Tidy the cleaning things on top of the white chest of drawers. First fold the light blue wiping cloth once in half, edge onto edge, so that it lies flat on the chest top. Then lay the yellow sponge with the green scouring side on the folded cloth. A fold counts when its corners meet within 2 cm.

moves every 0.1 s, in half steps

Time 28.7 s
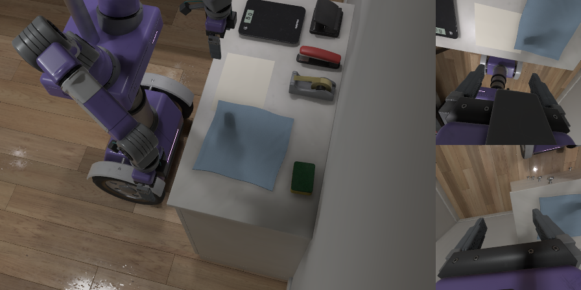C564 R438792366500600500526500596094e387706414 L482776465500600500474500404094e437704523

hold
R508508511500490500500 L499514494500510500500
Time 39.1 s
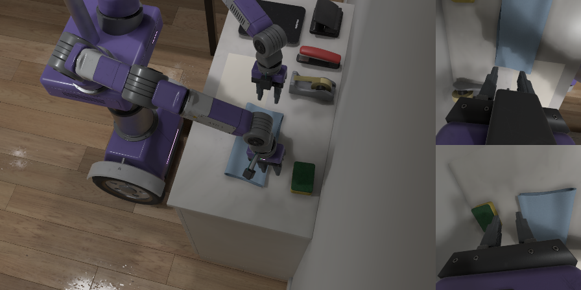C564 R519824384522597491409524533024e437746410 L516817443501599483405507531042e468743509

R597504491485506458482 L467450583517500502500
R590510491484504461500 L467458595516500500500
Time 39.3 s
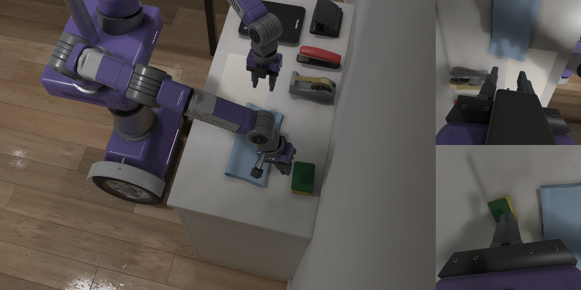C564 R530825383537592485414540533003e440748412 L512811452501599489405504532042e466735515

R579516492486504465500 L467466597514500501500
R566518492489504472500 L473474589513498502500
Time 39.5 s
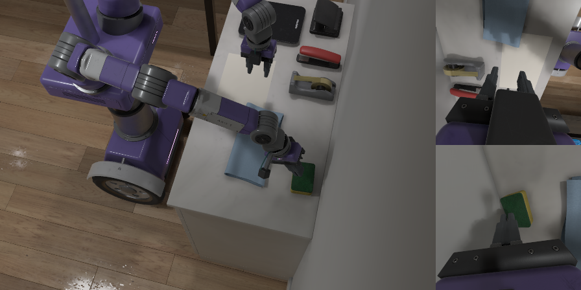C564 R539826383548585480421552532003e442752414 L509807462501600494405503532042e463727522

R554518494492502477500 L477480576511498503500e484464551
R540516495493502483500 L482488559508500502500
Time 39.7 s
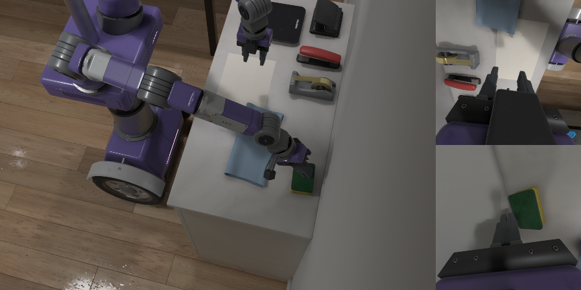C564 R544828382555581477426559531003e445756415 L506805470500600498405501531042e461723527

R526512498495502487500 L488492541
R512506498 L493496522503500501500
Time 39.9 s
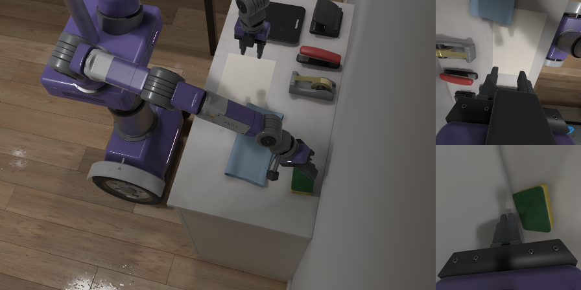C564 R548829382558577475429563531003e446758416 L505804475500600499405500532042e460721531

hold
hold
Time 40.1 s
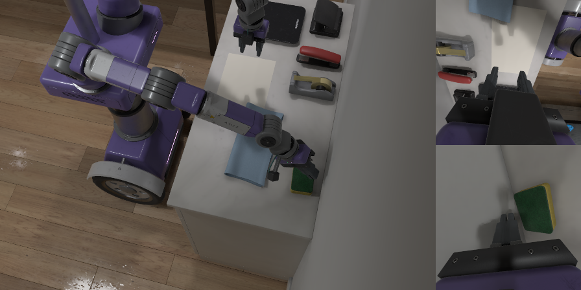C564 R548830382559577475430564531003e446759417 L505804476500600500405500531042e460721531

hold
R502524499497500499500
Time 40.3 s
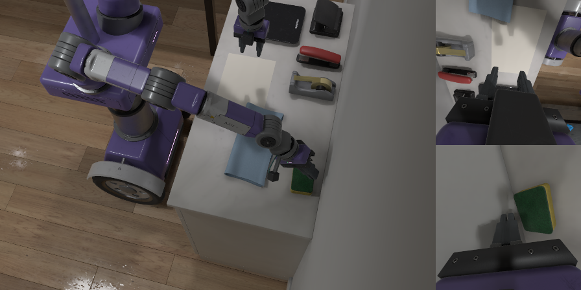C564 R548830382559577475430564531003e446759416 L505804476500600500405500531042e460721531

R501546497496500497500
R502548499
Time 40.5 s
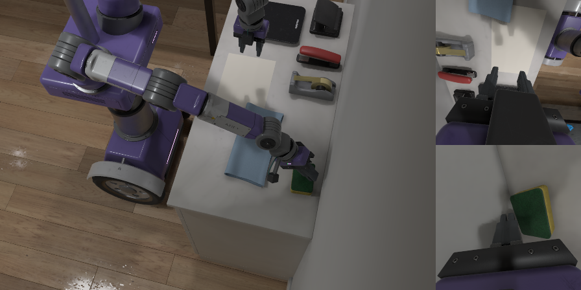C564 R548835381560576474430565530003e447762417 L505804476500600500405500531042e460721531

R499528498
R487514505503500505500
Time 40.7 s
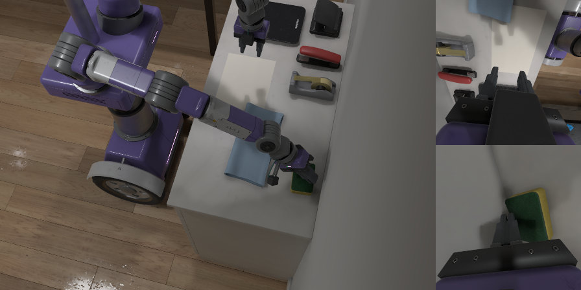C564 R548838381560575474431566530002e447764417 L505804476500600500405500531042e460721531

R473508510506500515500
R463506515509502522500
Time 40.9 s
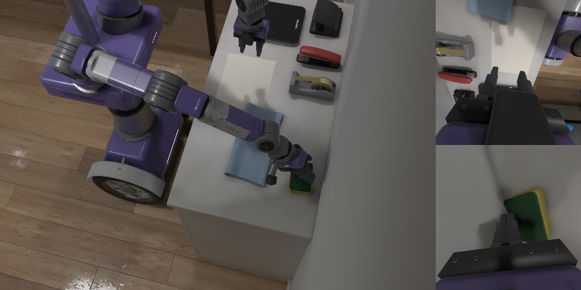C564 R546838382557579475428562531002e447763417 L505804476500600500405500531042e460721531

R455506522511500526500
R457506521510500524500
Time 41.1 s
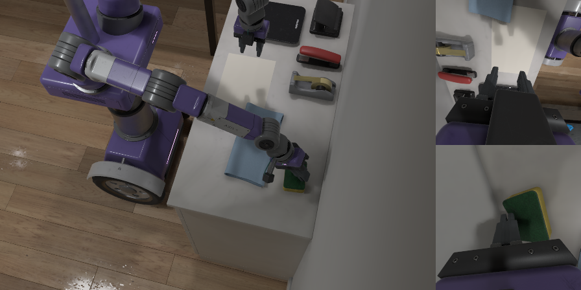C564 R541838384549584478423554533002e446760416 L505804476500600500405500531042e460721531

R467502515508500519500
R481492510500498516500
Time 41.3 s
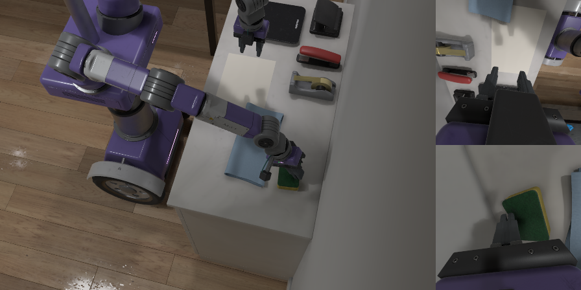C564 R538839386543588480419548535002e445758416 L505804476500600500405500531042e460721531

R491480505491494516520
R494470506484492517500
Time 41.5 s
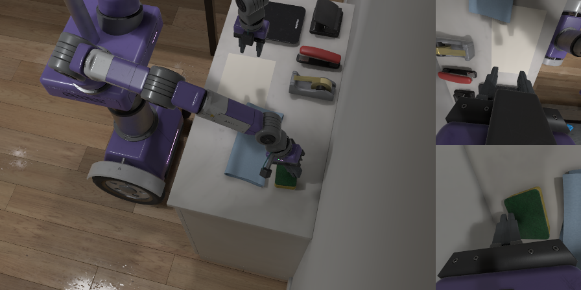C564 R536837386538590478416544532003e446758417 L505804476500600500405500531042e460721531

R492466506481490519540
R489468508479490520540
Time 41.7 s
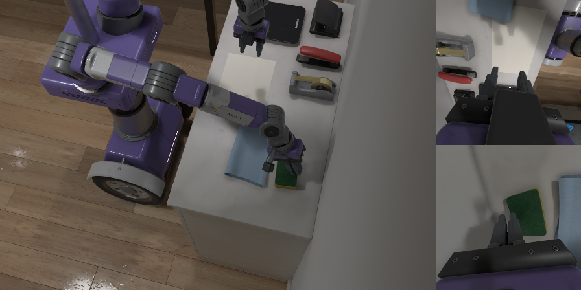C564 R536833387533591473412540525015e447756420 L505804476500600500405500531042e460721531

R483474511479490520540
R479478516481490519540
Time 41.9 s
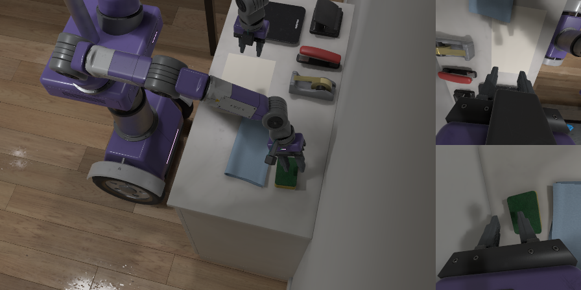C564 R534830388527591467408535519044e448754423 L505804476500600500405500531042e460721531

R475480518481490519540
R476484515483492516530
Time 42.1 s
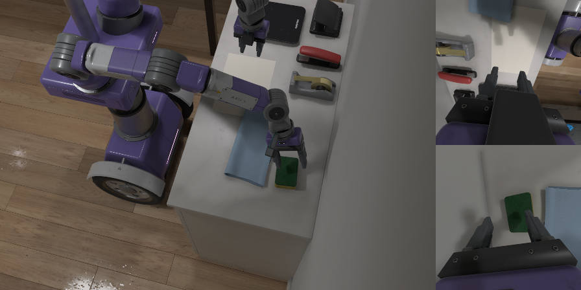C564 R531828390522590462405529513073e449751426 L505804476500600500405500531042e460721531

R481492515486494512500
R489496508
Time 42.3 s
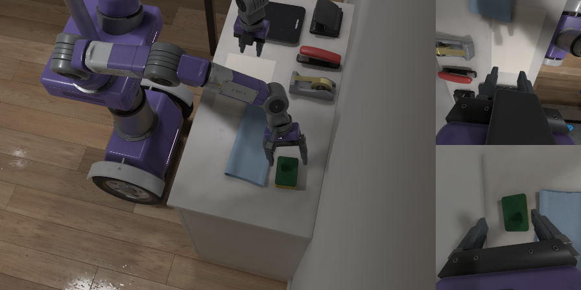C564 R529827392519589458404525509089e449748429 L505804476500600500405500531042e460721531

hold
R499500498501500502500
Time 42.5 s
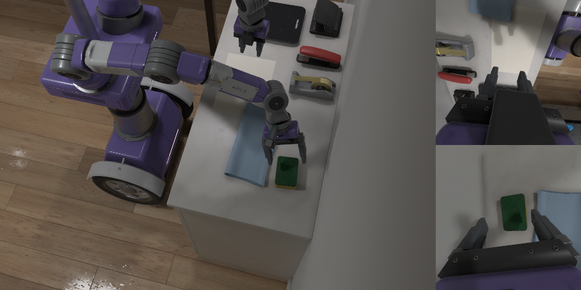C564 R528826392519588457404525509089e448748429 L505804476500600500405500531042e460721531

hold
hold
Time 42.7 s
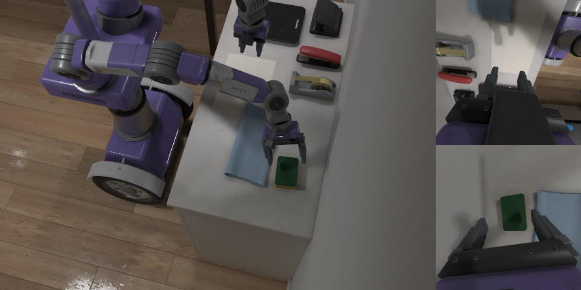C564 R528827392518589457403524509089e449748429 L505804476500600500405500531042e460721531

R501518497499500503500
R501536493500498504500
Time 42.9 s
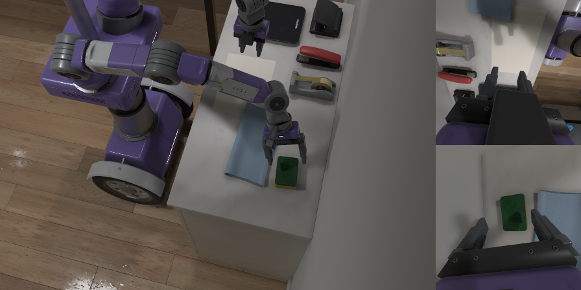C564 R528828392518589457403523509089e449749429 L504804476500600500405500531042e460721531

R502548490
R502550490502498504500
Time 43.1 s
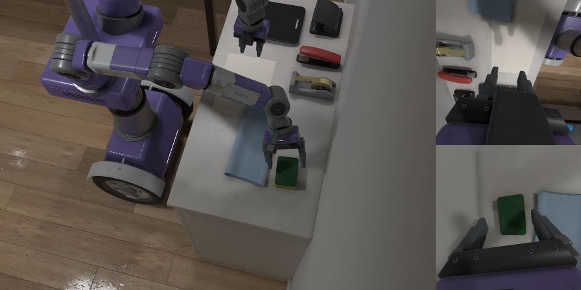C564 R529833391517589458403522508089e450753429 L505804476500600500405500531042e460721531

R501546493
R502538495
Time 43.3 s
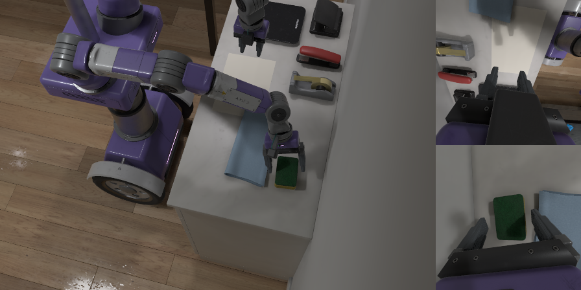C564 R529838390515590458402520508089e451758428 L505804476500600500405500531042e460721531

R503528496
R503518496
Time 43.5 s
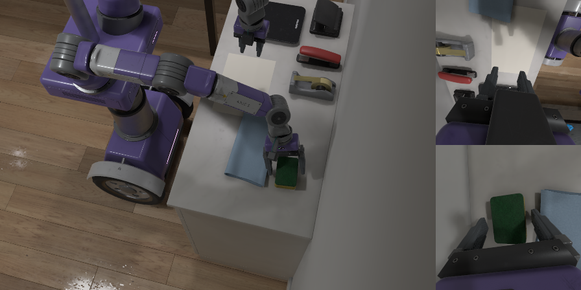C564 R529842389516590458402520508089e452761428 L505804476500600500405500531042e460721531

R501510497
hold
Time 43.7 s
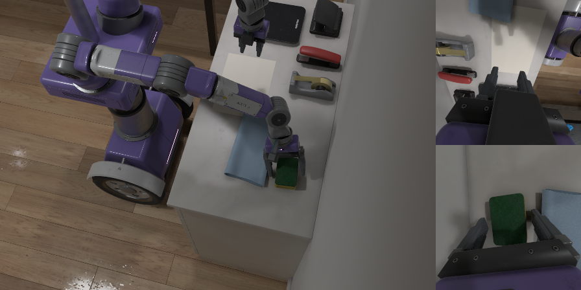C564 R529843389516589458402521508089e452762428 L505804476500600500405500531042e460721531

hold
R500500500500500500460
R500500500500500500460
R500500500500500500460
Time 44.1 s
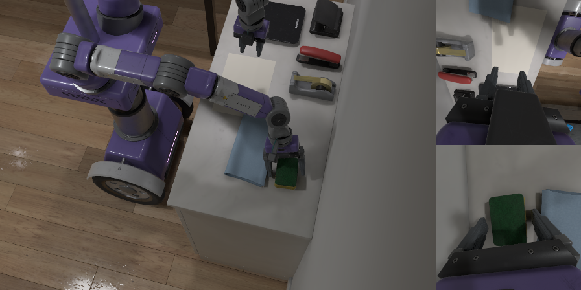C564 R529843389516589458402521508089e452762428 L505804476500600500405500531042e460721531

hold
R500500500500500500460
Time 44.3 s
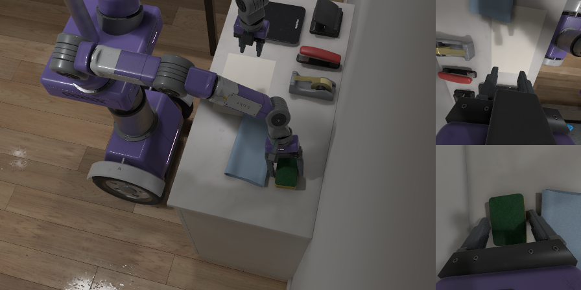C564 R529843389516589458402521508071e452762428 L505804476500600500405500531042e460721531

hold
hold
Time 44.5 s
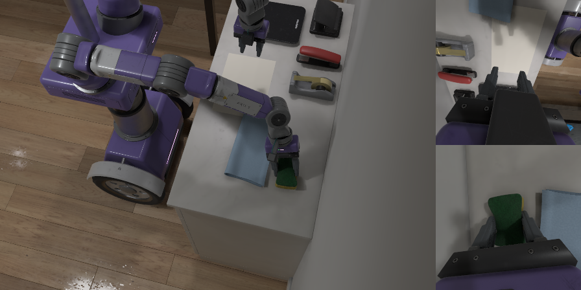C564 R529843389516589458402521508050e452762428 L505804476500600500405500531042e460721531

hold
R500498500
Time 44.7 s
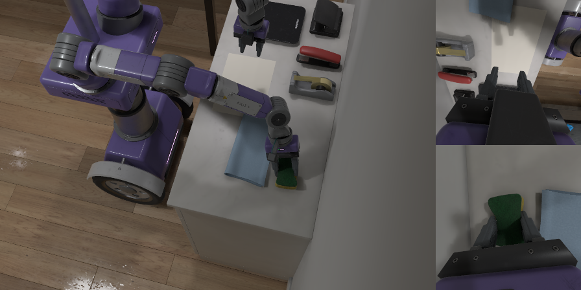C564 R529843389516589458402521508047e452762428 L505804476500600500405500531042e460721531

R500484500
R499466503
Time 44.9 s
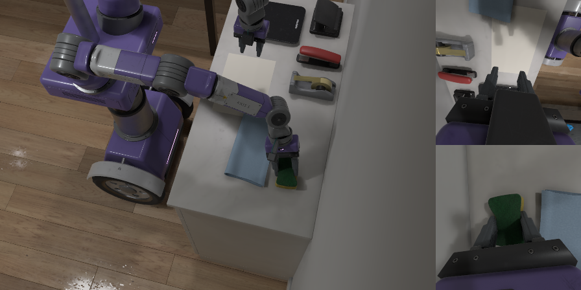C564 R529841389516589458402521508047e452761428 L505804476500600500405500531042e460721531

R494450510
R486446516
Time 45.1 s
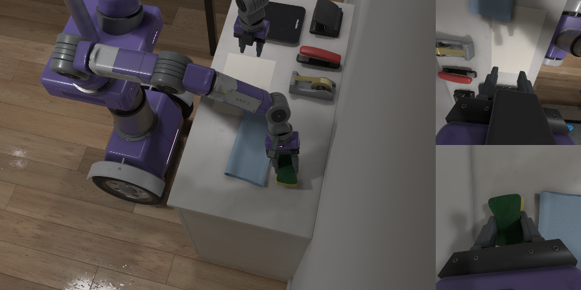C564 R528836390516589458402521508047e451756428 L505804476500600500405500531042e460721531

R490464512
R495488503
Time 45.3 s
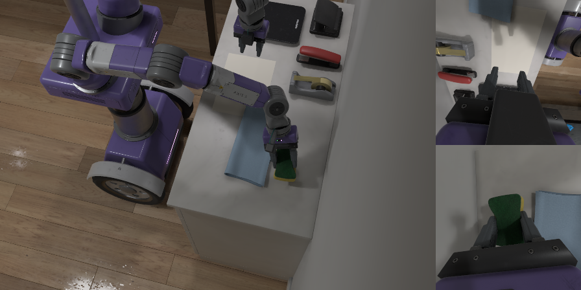C564 R527831391516589458402521508047e449751428 L504804476500600500405500531042e460721531

R500500500500500500500
hold
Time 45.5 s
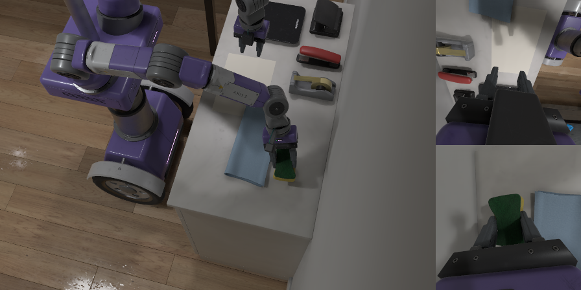C564 R527832391516589458402521508047e449751428 L505804476500600500405500531042e460721531

hold
R484494517500504500500
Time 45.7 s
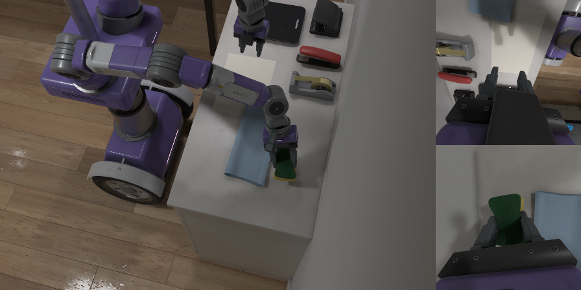C564 R527831391516589458402521507047e449751428 L505804476500600500405500531042e460721531

R465490537500508500500
R450488556500510500500e480436517
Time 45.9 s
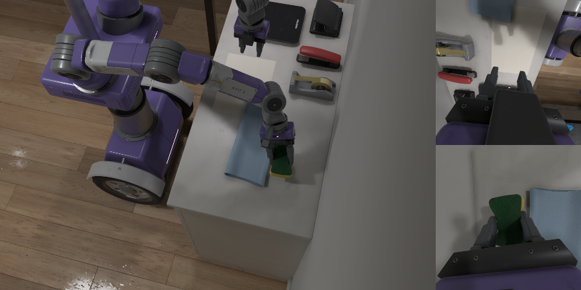C564 R524830395515589458403521510047e448745430 L505804476500600500405500531042e460721531

R440492566500512500500
R437504570500512500500
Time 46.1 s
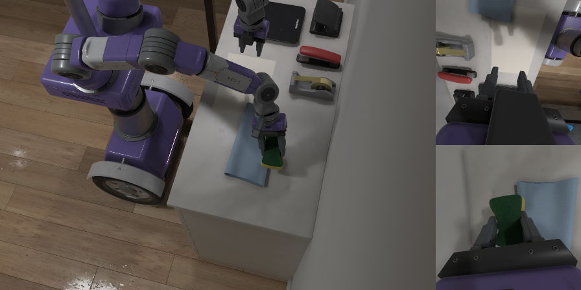C564 R517829402513589457403521514047e446738432 L505804476500600500405500531042e460721531

R438518567499514503500
R450532556501512502500
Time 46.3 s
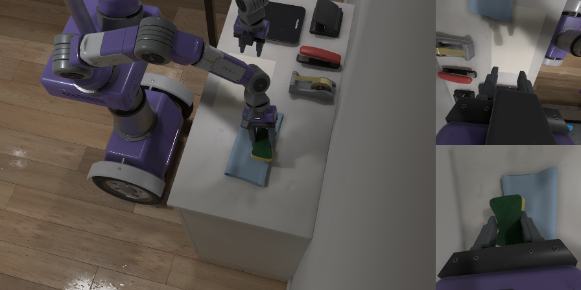C564 R510831410511589456404521519047e444734437 L505804476500600500405500531042e460721531

R466540538500508500500
R481540519
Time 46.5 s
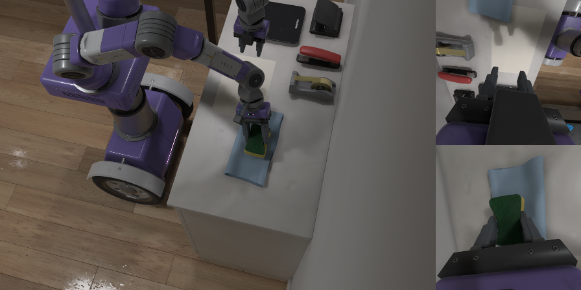C564 R506835414510589456405521522047e445733440 L505804476500600500405500531042e460721531

R491532509
R496518502501500502500
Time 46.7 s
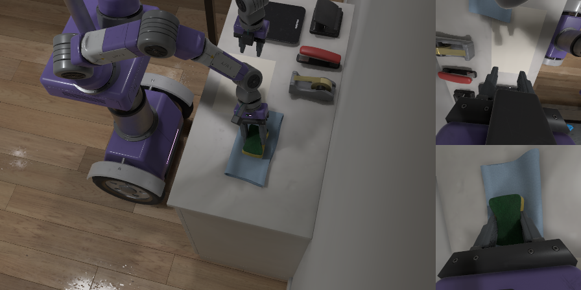C564 R505839415509589456405521522047e446735441 L505804476500600500405500531042e460721531

hold
R500500500
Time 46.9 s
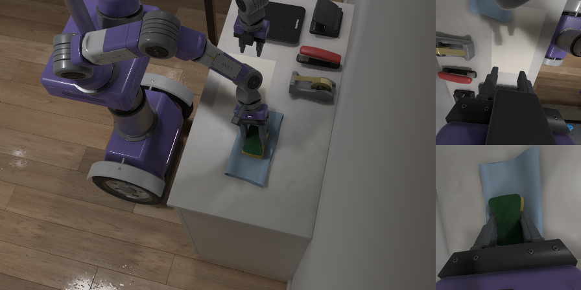C564 R505840415509589456405521522047e446735441 L505804476500600500405500531042e460721531

hold
R500500500500500500533
hold
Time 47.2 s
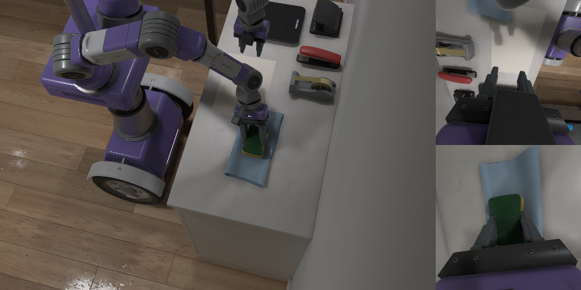C564 R505840415509589456405521522047e446735441 L505804476500600500405500531042e460721531

hold
hold
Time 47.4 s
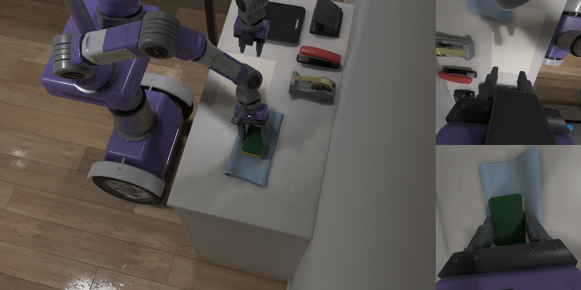C564 R505840415509589456405521522069e446735441 L505804476500600500405500531042e460721531

hold
hold
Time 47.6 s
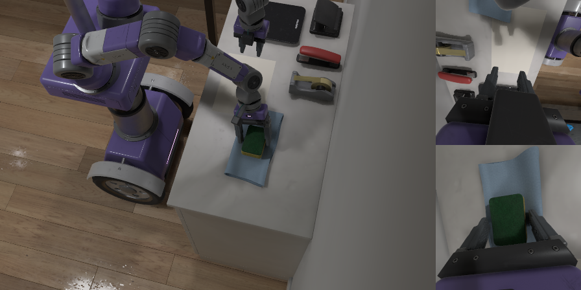C564 R505840415509589456405521522080e446735441 L505804476500600500405500531042e460721531

R501498502
R498484505
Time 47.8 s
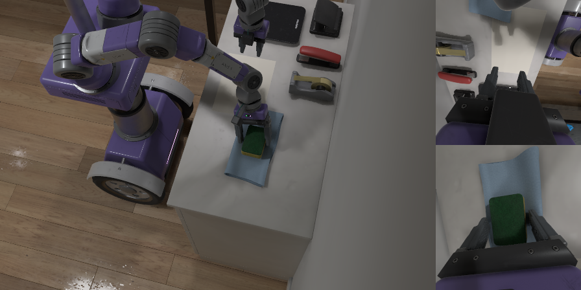C564 R505840415509589456405521522080e446735441 L505804476500600500405500531042e460721531

R496466509
R490442515
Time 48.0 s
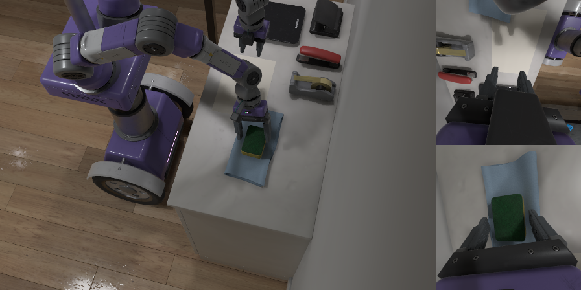C564 R505835416509589456405521522080e445733441 L505804476500600500405500531042e460721531

R481424519
R469418519
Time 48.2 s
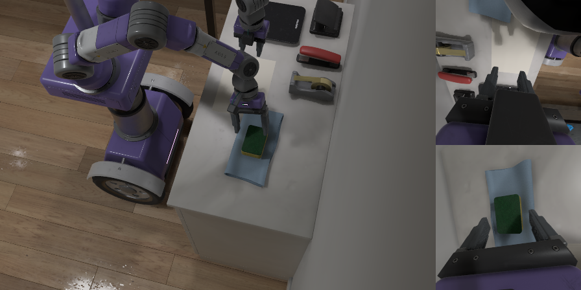C564 R502826419509589456405521522080e441727441 L505804476500600500405500531042e460721531

R458422515
R449430511
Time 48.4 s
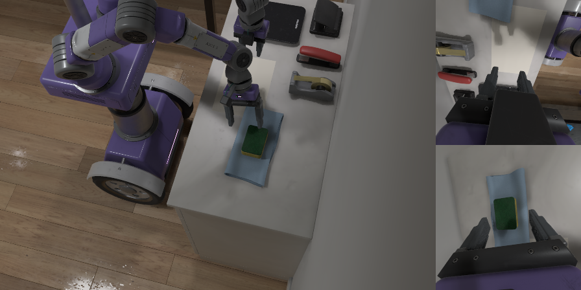C564 R497817420510589456405521522080e435720441 L505804476500600500405500531042e460721531

R444436509
R446450506
